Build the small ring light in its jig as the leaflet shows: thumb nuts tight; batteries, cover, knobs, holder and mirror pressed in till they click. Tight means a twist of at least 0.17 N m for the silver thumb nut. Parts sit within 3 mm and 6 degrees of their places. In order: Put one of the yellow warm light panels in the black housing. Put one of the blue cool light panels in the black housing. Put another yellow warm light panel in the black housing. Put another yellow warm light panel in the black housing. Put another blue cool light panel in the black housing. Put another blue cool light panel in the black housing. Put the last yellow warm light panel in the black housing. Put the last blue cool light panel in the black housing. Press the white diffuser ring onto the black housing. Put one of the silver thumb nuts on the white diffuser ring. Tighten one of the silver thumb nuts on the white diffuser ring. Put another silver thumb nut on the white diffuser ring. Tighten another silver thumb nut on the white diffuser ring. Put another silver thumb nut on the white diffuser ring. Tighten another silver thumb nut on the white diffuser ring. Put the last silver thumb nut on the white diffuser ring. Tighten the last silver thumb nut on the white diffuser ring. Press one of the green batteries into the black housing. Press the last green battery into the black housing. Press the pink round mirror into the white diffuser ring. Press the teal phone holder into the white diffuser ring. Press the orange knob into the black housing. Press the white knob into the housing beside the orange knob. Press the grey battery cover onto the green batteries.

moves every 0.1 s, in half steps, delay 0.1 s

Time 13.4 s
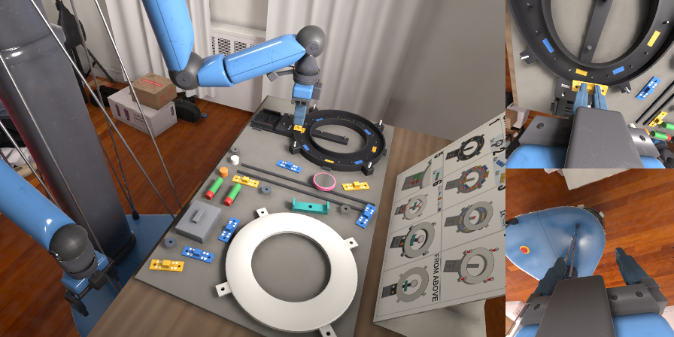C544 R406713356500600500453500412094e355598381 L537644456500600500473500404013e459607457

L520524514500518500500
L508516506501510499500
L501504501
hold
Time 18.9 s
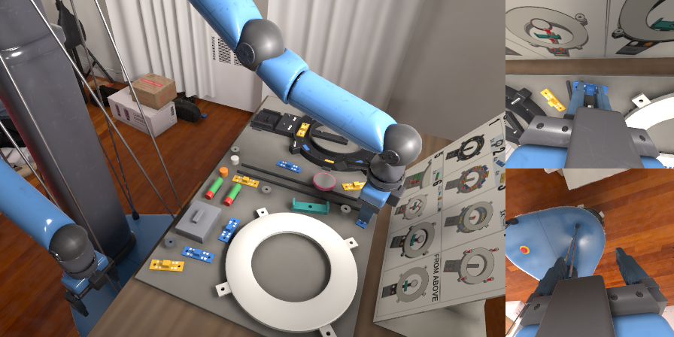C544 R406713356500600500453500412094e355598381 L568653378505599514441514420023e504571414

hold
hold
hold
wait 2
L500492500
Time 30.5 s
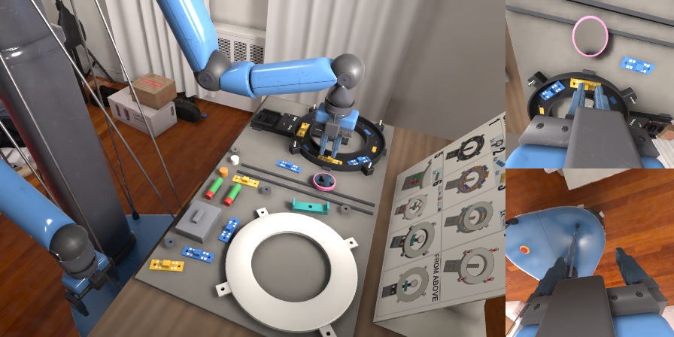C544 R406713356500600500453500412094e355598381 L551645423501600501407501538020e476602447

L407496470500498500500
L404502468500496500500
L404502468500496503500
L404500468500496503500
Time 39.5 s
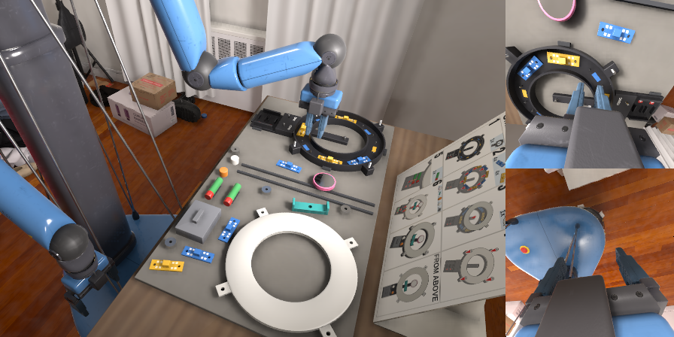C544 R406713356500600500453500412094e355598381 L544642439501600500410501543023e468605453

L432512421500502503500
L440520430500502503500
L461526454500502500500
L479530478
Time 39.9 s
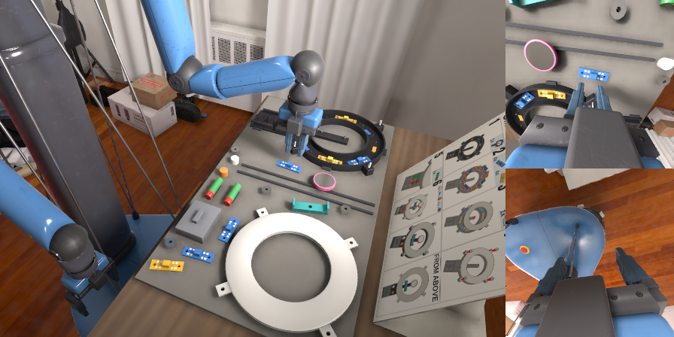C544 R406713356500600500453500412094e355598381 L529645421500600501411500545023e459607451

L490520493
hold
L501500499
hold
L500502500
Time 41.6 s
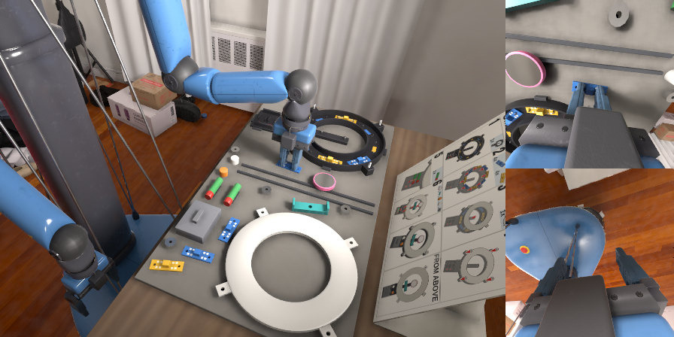C544 R406713356500600500453500412094e355598381 L527654419500600500411500545020e455608452

hold
hold
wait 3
L500490500
L500480500
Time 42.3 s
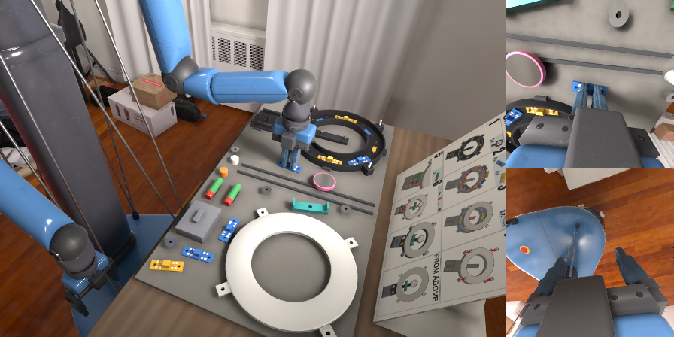C544 R406713356500600500453500412094e355598381 L527654419500600500411500545013e455608452

L501466501500496500500
L503454506500490500500
L514450523500482497500
L525456543500474497500
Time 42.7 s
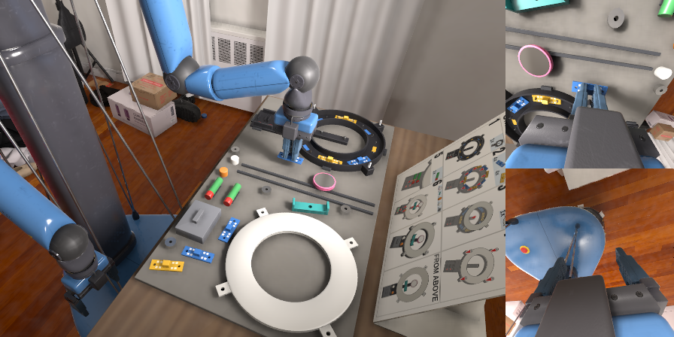C544 R406713356500600500453500412094e355598381 L527646421500600500408500540013e456607452

L534472564499470499500
L544488580500468500500
L547496586501466501500
L545498587501464501500
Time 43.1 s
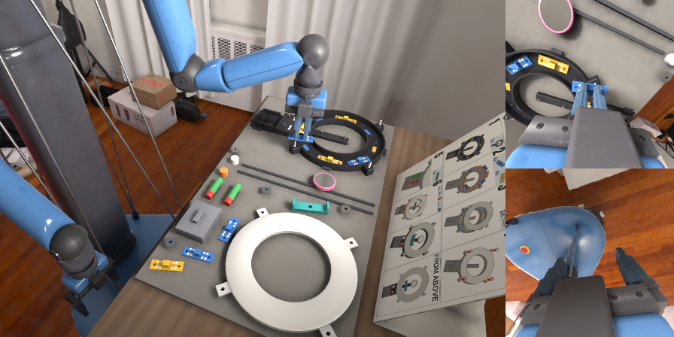C544 R406713356500600500453500412094e355598381 L536640436501600499402501518013e460607453

L544502588501464501500
L544502588501466501500
L544500585503466500500
L543502584503466500500
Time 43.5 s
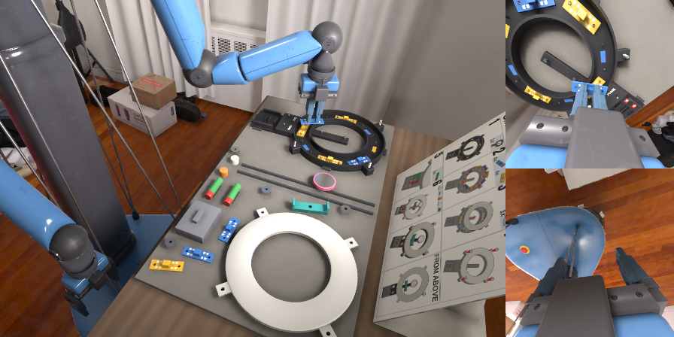C544 R406713356500600500453500412094e355598381 L545641455500600499400500491013e468605457

L541512580501466499500
L537524570501468499500
L525530546501476499500
L511530520500486500500
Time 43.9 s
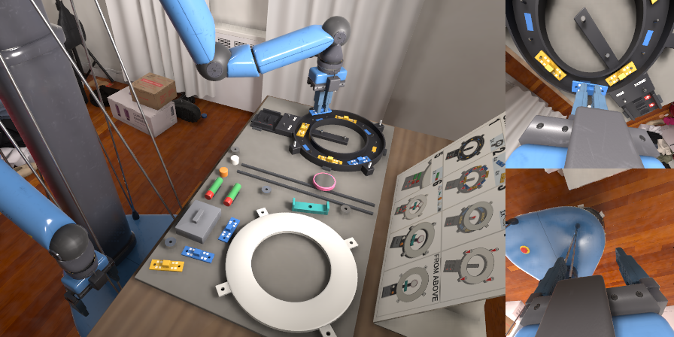C544 R406713356500600500453500412094e355598381 L554644471500600500406500466013e476603461

L503518506500494500500
hold
hold
hold
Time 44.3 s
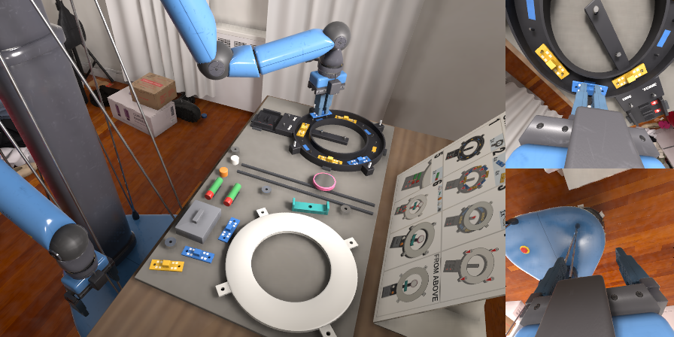C544 R406713356500600500453500412094e355598381 L554648473500600500407500462013e477602462

L500510500499500499500
L497518500496498499500
L497518500
L499516501
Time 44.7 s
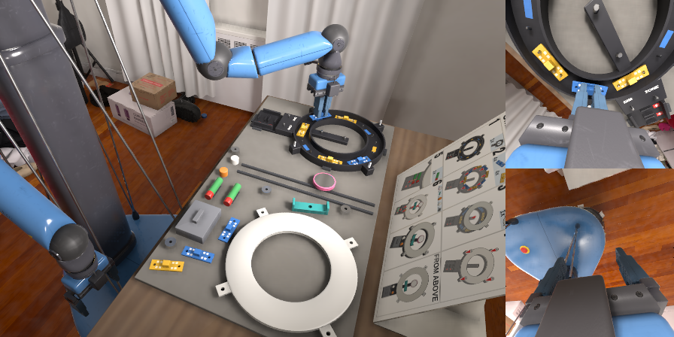C544 R406713356500600500453500412094e355598381 L554650473500600498408500461013e476603462

L500514500
L500514500
hold
hold
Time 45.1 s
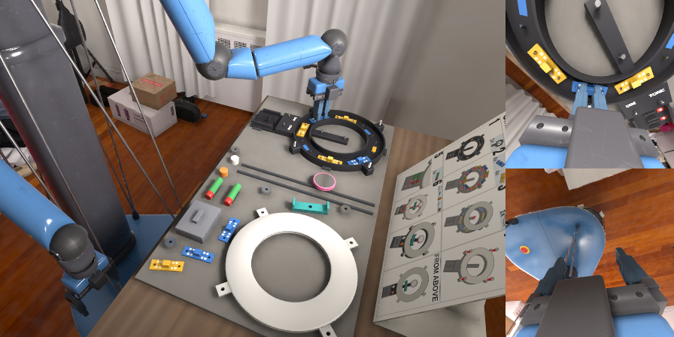C544 R406713356500600500453500412094e355598381 L554653473500600498408500462013e476603462

L500504500500500500514
L500504500500500500507
hold
hold
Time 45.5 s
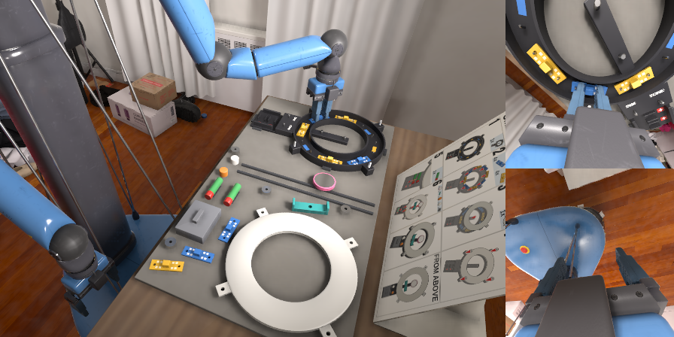C544 R406713356500600500453500412094e355598381 L554653473500600498408500462022e476603462

hold
hold
hold
hold
L500490500
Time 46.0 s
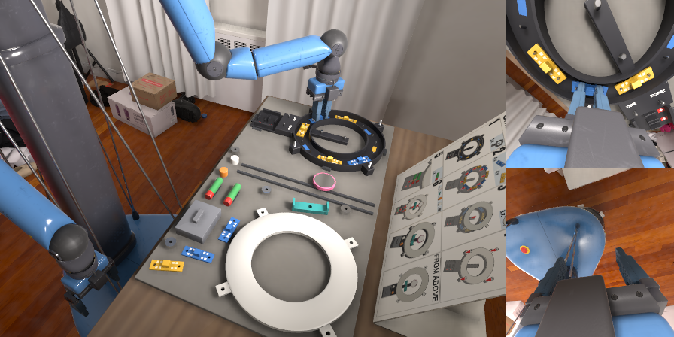C544 R406713356500600500453500412094e355598381 L554653473501600498408500462020e475603462

L499478499
L496462496500498500500
L490452487500494500503
L478458463500490500500
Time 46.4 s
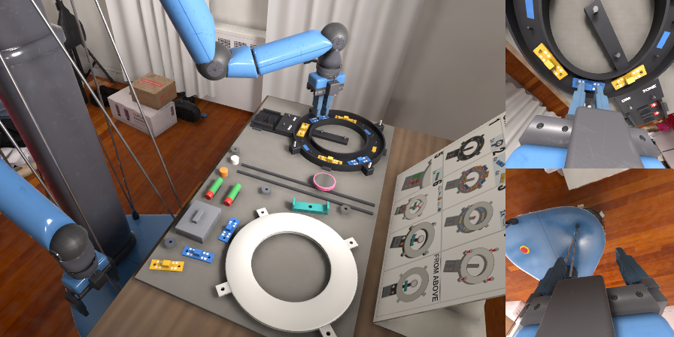C544 R406713356500600500453500412094e355598381 L554647472501600498408500460020e475603462

L463474439500488500500
L452488424500484500500
L446498416500482500500
L446502413500484500500
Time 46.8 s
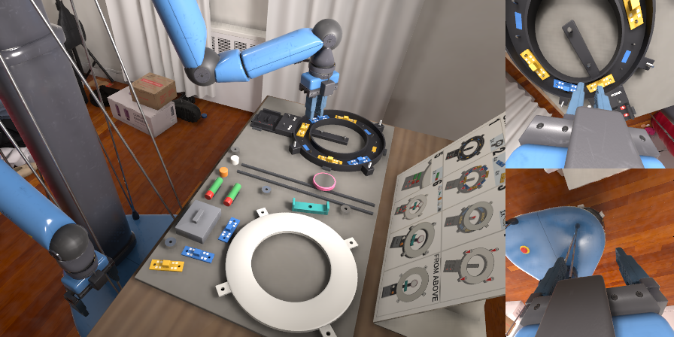C544 R406713356500600500453500412094e355598381 L545642458501600499413501451023e469605459

L446504413499484501500
L446502413499482501500
L446500413499482501500
L446500413499482501500
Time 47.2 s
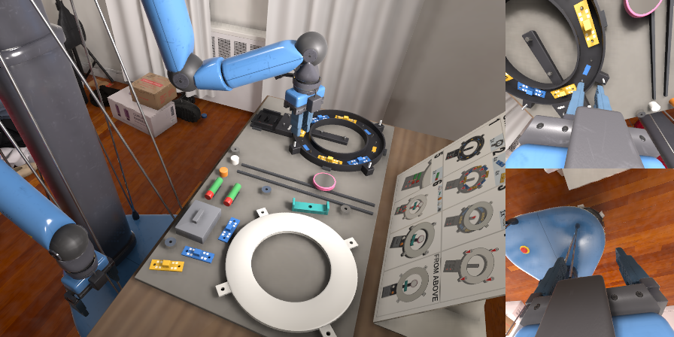C544 R406713356500600500453500412094e355598381 L533642439501600499420501440023e458607455

L446500413499482501500
L443498413499484501500
L445496412499484501500
L445498412499482501500
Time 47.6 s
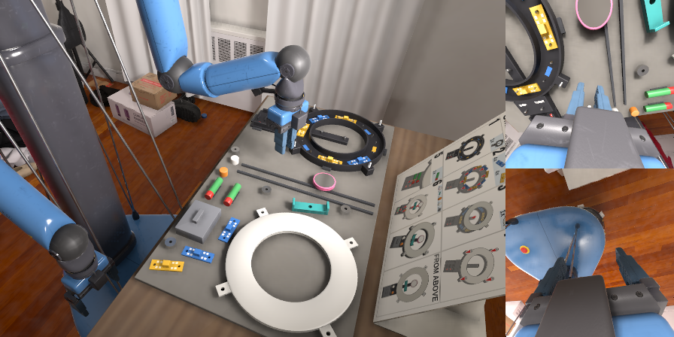C544 R406713356500600500453500412094e355598381 L521642420501600500429501430023e452608454

L445500412499482501500
L448502412499484501500
L450504412499484501500
L450504409499482501500
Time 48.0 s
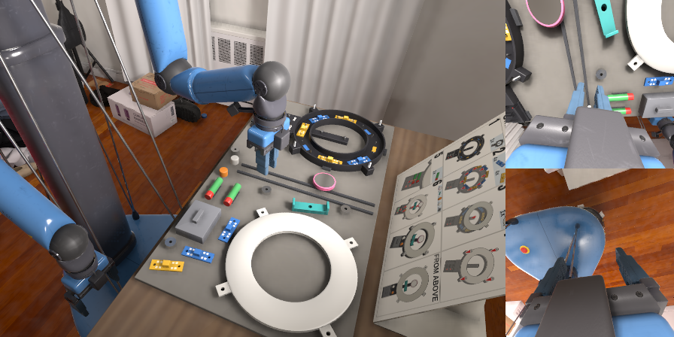C544 R406713356500600500453500412094e355598381 L509642401501600500439501421023e451608451

L449502407499482501500
L449500407499482501500
L449502410499482501500
L450508414499484501500
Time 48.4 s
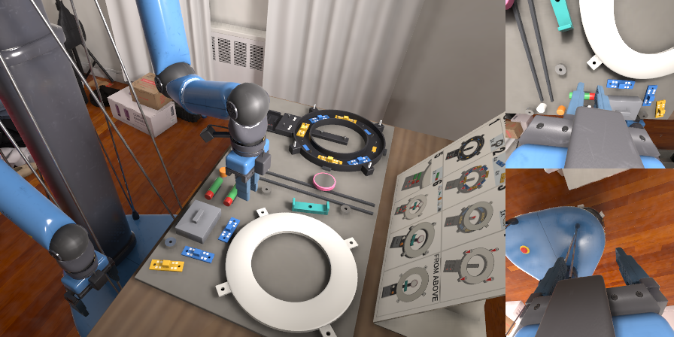C544 R406713356500600500453500412094e355598381 L498643381501600500450501413023e453607445

L454514424499486501500
L470522449499488501500
L485528476499492501500
L496520493
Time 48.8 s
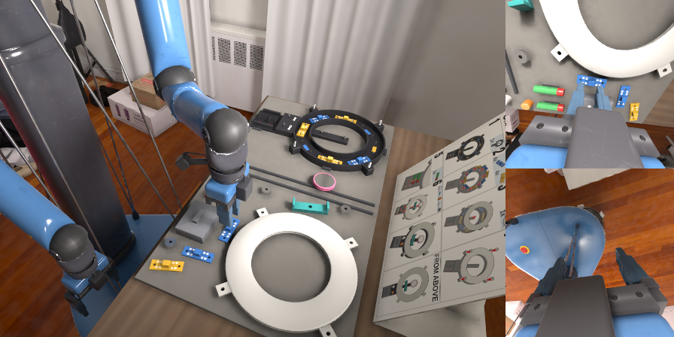C544 R406713356500600500453500412094e355598381 L490646368500600501459501409023e454606437

hold
L501500499
hold
hold
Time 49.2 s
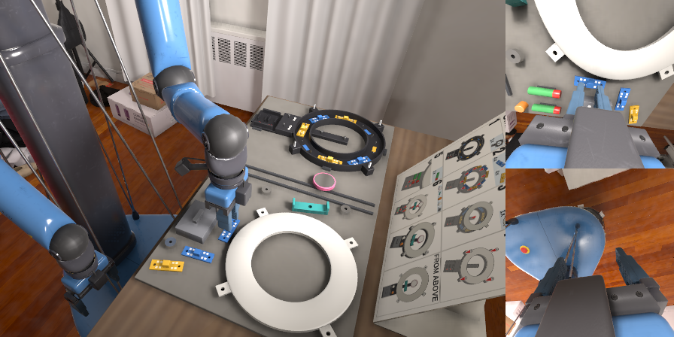C544 R406713356500600500453500412094e355598381 L489648367500600500460500408023e454606437

hold
L500510500
L501522501
L501526501
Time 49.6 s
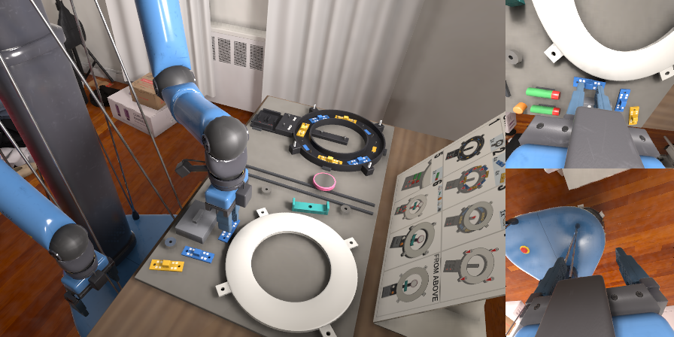C544 R406713356500600500453500412094e355598381 L489650367500600500460500408023e454606437

L500522500
L500512500
hold
hold
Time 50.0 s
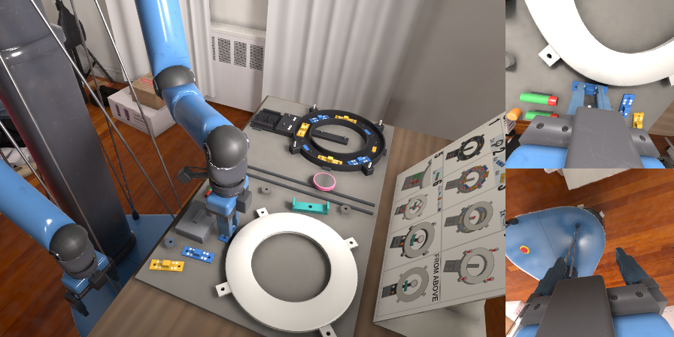C544 R406713356500600500453500412094e355598381 L490654367500600500460500408023e454606438

L500498500500498500477
hold
hold
hold
L500500500
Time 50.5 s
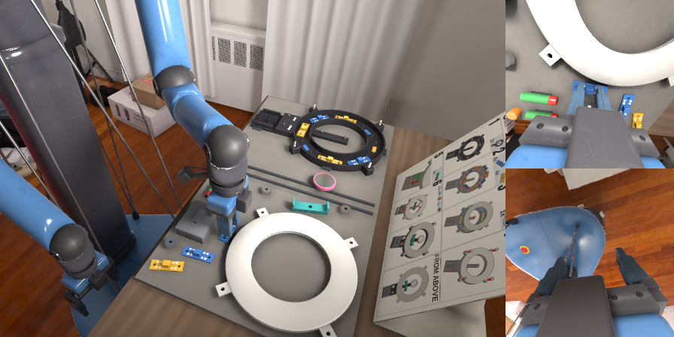C544 R406713356500600500453500412094e355598381 L490654367500600500461500408017e454606438

hold
hold
hold
L500492500
L501482499
